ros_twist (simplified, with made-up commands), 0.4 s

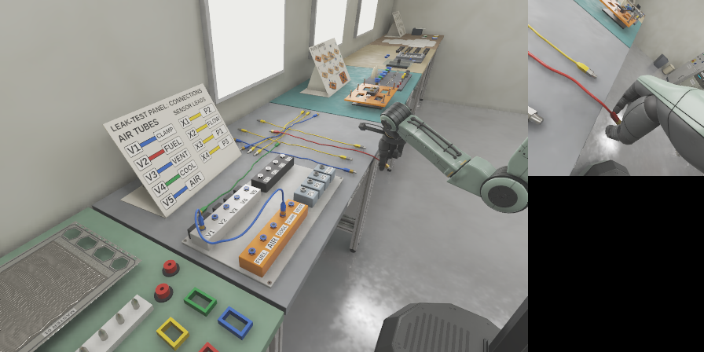R 463 -242 836, 0 2 -100, -2 -100 -2, 16, tips 19 31 149, 20 82 150, 8 52 90, -13 48 79. Base. Camera 330 808 1410, 45 -70 -55, -85 -53 -2

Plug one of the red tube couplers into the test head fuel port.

twist: {linear: {x: -0.011, y: 0.001, z: 0.080}, angular: {x: -0.04, y: 0.18, z: 0.09}}
gripper: {position: 0.016}
thumb: {thumb_x: 0.000, thumb_y: 0.000, thumb_z: 0.000}
index: {index_x: 0.000, index_y: 0.000, index_z: 0.000}
middle: {middle_x: 0.000, middle_y: 0.000, middle_z: 0.000}
ring: {ring_x: 0.000, ring_y: 0.000, ring_z: 0.000}
cmd_vel: {linear: {x: 0.000, y: 0.000}, angular: {z: 0.000}}
